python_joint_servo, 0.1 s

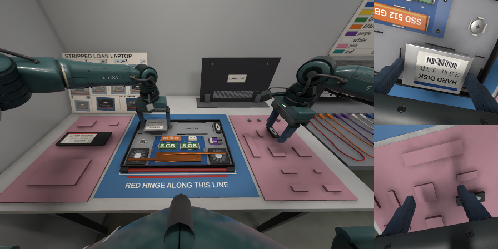R joints 109 68 -102 108 -82 93 -49, 421 -335 90, 0 0 -100, 100 -3 0, 69. L joints 107 22 -115 78 -70 76 48, 536 115 45, 0 0 -100, 4 100 0, 99. Torso joints 249. Base. Head -2 41. Camera 114 -3 402, 75 -3 -66, -4 -100 0
right.servo_j([1.900, 1.195, -1.785, 1.892, -1.429, 1.619, -0.851])
right.gripper.move(0.069)
left.servo_j([1.870, 0.384, -2.010, 1.367, -1.228, 1.320, 0.842])
left.gripper.move(0.099)
torso.move(0.249)
base.move(0.000, 0.000, 0.000)
head.move(-0.041, 0.719)

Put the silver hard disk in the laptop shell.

right.servo_j([1.900, 1.194, -1.785, 1.893, -1.429, 1.618, -0.849])
left.servo_j([1.866, 0.384, -2.011, 1.367, -1.230, 1.315, 0.843])
left.gripper.move(0.089)
